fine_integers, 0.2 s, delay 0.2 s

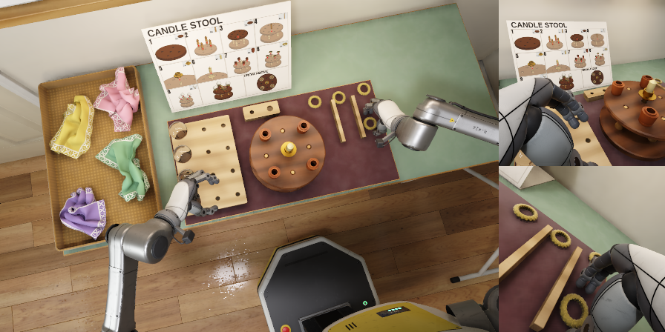R 624 -278 31, 0 1 -100, 100 -10 0, 58, tips 13 14 134, 25 88 135, 6 88 135, -11 44 71. L 529 282 192, -13 -60 -79, -98 20 0, 55, tips 13 -15 134, 26 -86 135, 7 -86 136, -11 -43 71. Base. Camera 423 217 1087, 17 -6 -98, -30 -95 0
62361,-27825,3099,-23207,-21070,-19,5756,1259,1404,13401,2532,8773,13549,633,8787,13548,-1068,4359,7100,52948,28216,19239,16241,-19928,5574,5546,1268,-1465,13408,2579,-8638,13514,724,-8624,13559,-1069,-4332,7102,0,0,0

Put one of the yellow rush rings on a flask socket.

62406,-27742,2480,-23330,-21184,-153,5785,1236,1381,13400,2532,8790,13550,632,8795,13546,-1068,4359,7109,52943,28227,19231,16238,-19927,5575,5540,1214,-1459,13405,2579,-8575,13514,723,-8580,13553,-1074,-4414,7061,5,3,-2
